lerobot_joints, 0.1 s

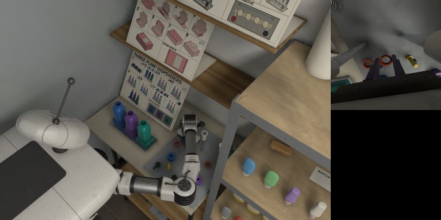R joints 64 91 -94 105 -91 85 -139, 726 -99 45, 2 0 -100, 1 -100 0, 33. Torso joints 589. Base. Camera 5 -603 1423, 46 43 -78, 67 -74 -1
{"j1.pos": 64.3, "j2.pos": 90.9, "j3.pos": -93.7, "j4.pos": 105.5, "j5.pos": -90.8, "j6.pos": 85.2, "j7.pos": -139.1, "grip.pos": 30, "t1.pos": 589.1, "forward.pos": 0.0, "left.pos": 0.0, "turn_left.pos": 0.0}

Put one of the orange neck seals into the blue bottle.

{"j1.pos": 66.7, "j2.pos": 93.2, "j3.pos": -90.1, "j4.pos": 113.0, "j5.pos": -90.3, "j6.pos": 84.6, "j7.pos": -133.8, "grip.pos": 0, "t1.pos": 589.1, "forward.pos": 0.0, "left.pos": 0.0, "turn_left.pos": 0.0}
